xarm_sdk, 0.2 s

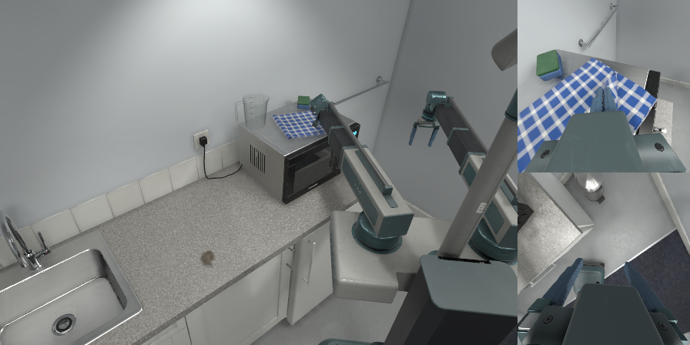R 794 -169 1166, 0 0 -100, 0 -100 0, 80. L 860 288 1260, 76 -24 -60, -32 -95 -3, 3. Camera -704 448 2107, 78 9 -62, 12 -99 0
right.set_servo_cartesian([793.8, -169.4, 1165.8, 180.0, 0.1, 0.0])
right.set_gripper_position(850)
left.set_servo_cartesian([859.5, 288.0, 1260.0, -177.0, -52.7, -21.3])
left.set_gripper_position(27)

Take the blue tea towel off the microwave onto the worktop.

right.set_servo_cartesian([793.8, -169.5, 1165.6, 180.0, 0.1, 0.0])
left.set_servo_cartesian([872.4, 320.4, 1258.8, -175.4, -52.4, -21.3])
left.set_gripper_position(62)
